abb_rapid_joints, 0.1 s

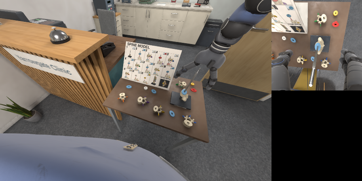R joints 134 33 -118 127 -62 27 -93, 595 -103 211, 0 7 -100, 8 -99 -7, 152, tips 0 -90 177, 15 89 179, -15 88 178. Torso joints 525. Base. Camera 124 28 575, 57 27 -78, 43 -90 0
MoveAbsJ [133.7,33.4,-118.4,126.6,-62.2,26.7,-92.7], vmax, fine, tool0;
g_MoveTo 152.3;
Set_thumb [0.0,-89.9,176.7];
Set_index [15.2,88.5,178.5];
Set_middle [-15.2,88.2,178.2];
Set_torso [524.8];
Set_base [0.0,0.0,0.0];

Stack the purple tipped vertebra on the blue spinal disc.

MoveAbsJ [135.7,32.8,-117.6,126.0,-63.8,29.5,-92.6], vmax, fine, tool0;
g_MoveTo 148.8;
Set_thumb [0.0,-85.3,177.3];
Set_index [15.2,85.0,179.0];
Set_middle [-15.2,84.7,178.7];
Set_torso [525.7];
Set_base [0.0,-0.1,0.0];
